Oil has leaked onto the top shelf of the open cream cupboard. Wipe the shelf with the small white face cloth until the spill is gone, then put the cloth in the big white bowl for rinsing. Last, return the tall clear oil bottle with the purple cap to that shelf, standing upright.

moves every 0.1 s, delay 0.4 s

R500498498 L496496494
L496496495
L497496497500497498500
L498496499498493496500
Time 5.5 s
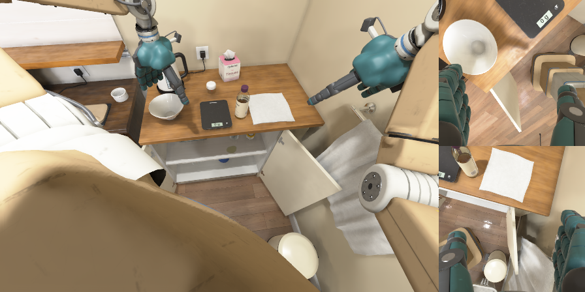C558 R600585359494591540592490537157t500404681i543593684m514593684r486593684l457593684e586575269 L448599381499600500580501439156t500597680i543407683m514407683r486407683l457407683e391508324

L501495500496490493500
L504497501495489492500
L507499500494490492500
L509500499494492492500
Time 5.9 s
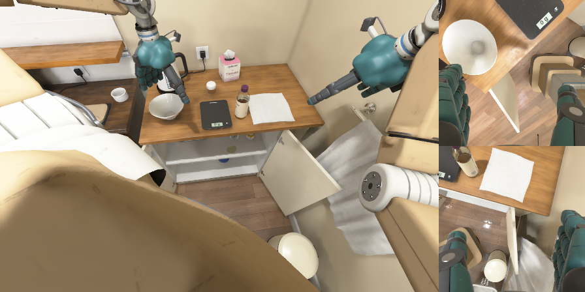C558 R600585359494591540592490537157t500404681i543593684m514593684r486593684l457593684e586575269 L448599381501600499582499442156t500597680i543407683m514407683r486407683l457407683e390510325

L507500497495494495500
L504499496497497497500
hold
hold
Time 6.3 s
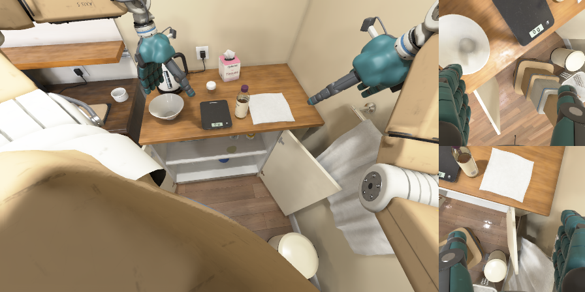C558 R600585359494591540592490537157t500404681i543593684m514593684r486593684l457593684e586575269 L451599383514599492589484456156t500597680i543407683m514407683r486407683l457407683e387523326

hold
hold
hold
hold
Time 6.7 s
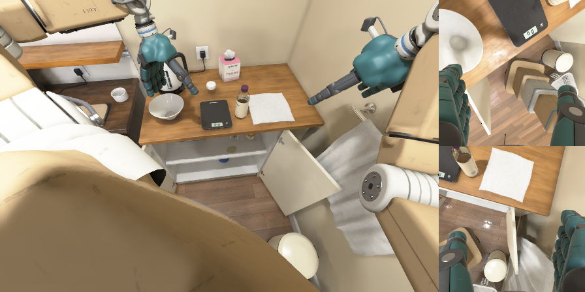C558 R601585359494591540592490537157t500404681i543593684m514593684r486593684l457593684e586575269 L453599383518598488590479461156t500597680i543407683m514407683r486407683l457407683e387531327

L498496496
L497495494
L497495494
hold
